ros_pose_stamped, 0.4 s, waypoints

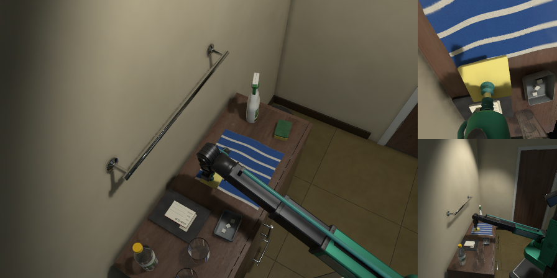R 657 500 897, 0 0 -100, -71 -70 0, 0. Camera 80 594 2062, 55 -9 -83, -24 -97 -5
pose: {position: {x: 0.6575, y: 0.4997, z: 0.8969}, orientation: {x: 0.923, y: -0.384, z: 0.002, w: 0.001}}
gripper: {position: 0.0000}

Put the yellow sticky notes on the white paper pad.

pose: {position: {x: 0.5862, y: 0.6325, z: 0.8856}, orientation: {x: 0.925, y: -0.380, z: -0.002, w: 0.000}}
